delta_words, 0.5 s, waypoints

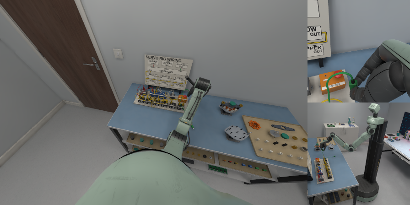R 293 592 584, -28 93 23, 80 10 59, 0, tips 19 44 148, 22 68 150, 8 54 76, -14 51 68. Base. Head -8 50. Camera 777, 0 76 65, 100 0 0

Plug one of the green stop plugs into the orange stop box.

R right 4 down 62 away 98 tipaway 16 ccw 5 tipleft 9 open 1t505527488i505472487m500500501r500500500 B500500500 E501500
